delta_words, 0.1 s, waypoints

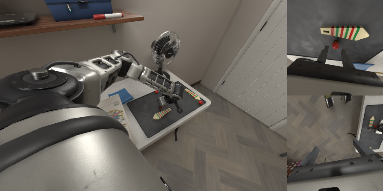R 338 131 57, 0 100 0, -66 0 75, 110. L 125 530 432, -16 91 39, -93 0 -38, 40. Base. Head 49 46. Camera 1332, 0 72 70, 100 0 0

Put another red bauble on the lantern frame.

R right 0 L down 1 tipaway 0 B499500500 E500500
